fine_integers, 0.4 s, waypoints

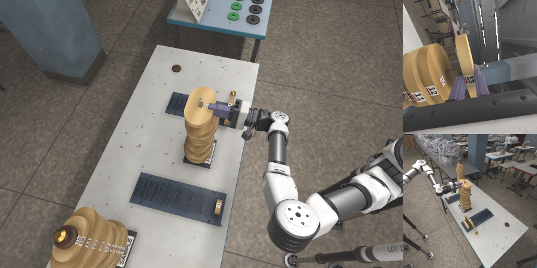R 776 -119 374, 100 0 0, 0 0 100, 21. Base. Camera 697 348 1057, 11 -47 -88, -97 -25 1
77581,-11931,37446,12103,12084,12057,2077,0,0,0

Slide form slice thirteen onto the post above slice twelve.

77625,-11933,34874,12095,12076,12054,0,4,-1,1
